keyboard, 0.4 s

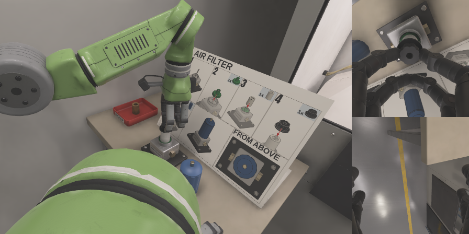R 48 340 90, 27 94 21, 73 -34 59, 126, tips 18 -74 147, 18 74 147, -18 74 147, -18 -74 147. L 18 337 443, 0 100 0, -22 0 98, 20, tips 18 16 146, 18 -20 147, -18 -4 143, -18 7 143. Base. Camera 1338, 5 58 81, 100 -8 0

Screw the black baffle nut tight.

L> a3 s13 e46 x15
